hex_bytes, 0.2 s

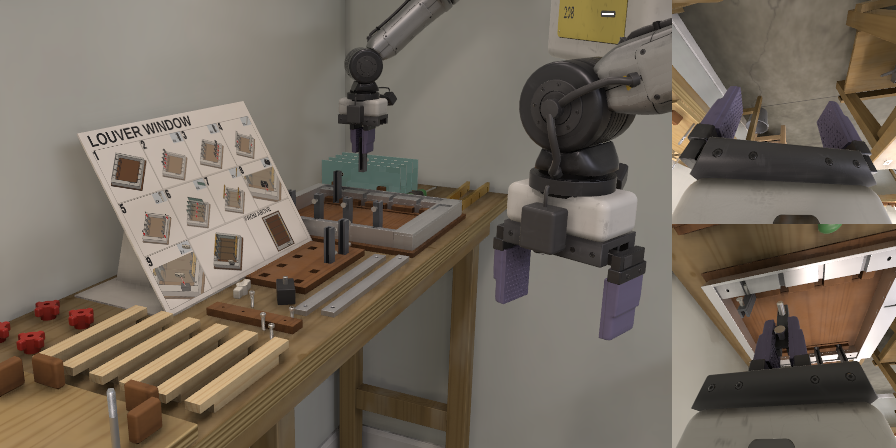R 57 307 1643, 0 100 0, 89 0 -46, 14. L 197 255 624, 0 100 0, 66 0 -75, 94. Base. Camera 453, 0 28 96, 100 0 0

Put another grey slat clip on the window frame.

80F801911800800800E84800800800800800800000800800800
